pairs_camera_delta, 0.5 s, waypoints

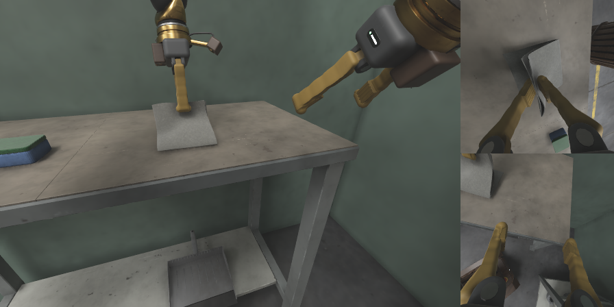R 156 -82 288, -20 32 93, 96 -14 26, 100. L -103 -104 421, 8 97 23, 28 20 -94, 3. Camera 1019, -1 -89 -46

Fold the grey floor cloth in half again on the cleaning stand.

R: position x=+0 y=+0 z=+0 rotation rx=-0.1 ry=+0.1 rz=+0.0 | L: position x=-6 y=+30 z=+39 rotation rx=-12.7 ry=+2.1 rz=-3.5 grip=-3
